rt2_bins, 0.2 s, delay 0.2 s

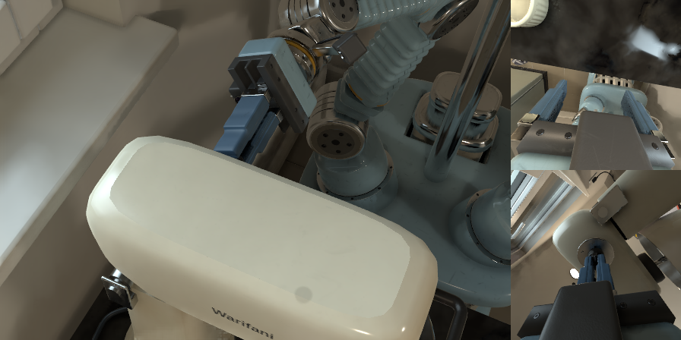R 525 -194 1048, 100 0 0, 0 50 -87, 9. L 424 203 838, 0 0 -100, 0 -100 0, 94. Camera 887 -13 1605, -52 -23 -82, -42 91 2

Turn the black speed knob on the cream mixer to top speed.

0 128 128 128 128 128 128 238 128 128 128 128 128 128 0
